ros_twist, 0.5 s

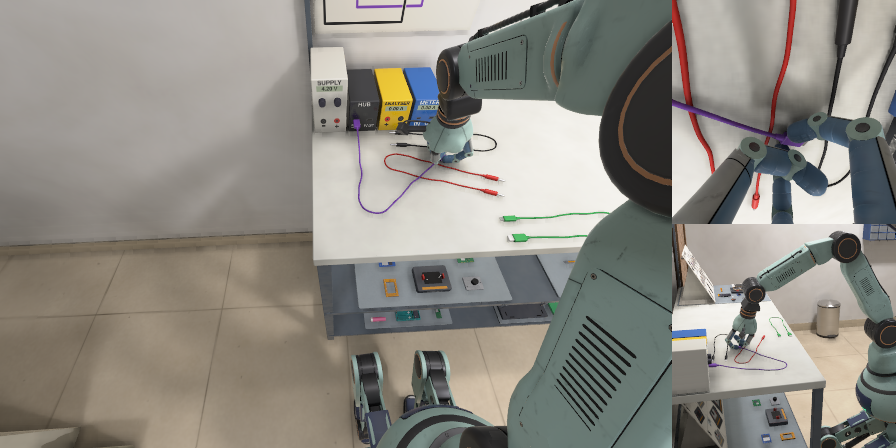R 534 -74 0, 21 -20 -96, 68 -67 29, 21, tips 0 27 99, 13 5 130, -13 5 129. Base. Camera 74 205 451, 55 -4 -84, -7 -100 0

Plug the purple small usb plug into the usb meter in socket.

twist: {linear: {x: 0.000, y: 0.000, z: 0.032}, angular: {x: 0.00, y: 0.00, z: 0.00}}
gripper: {position: 0.006}
thumb: {thumb_x: 0.000, thumb_y: 0.000, thumb_z: 0.000}
index: {index_x: 0.000, index_y: 0.000, index_z: 0.000}
middle: {middle_x: 0.000, middle_y: 0.000, middle_z: 0.000}
cmd_vel: {linear: {x: 0.000, y: 0.000}, angular: {z: 0.000}}
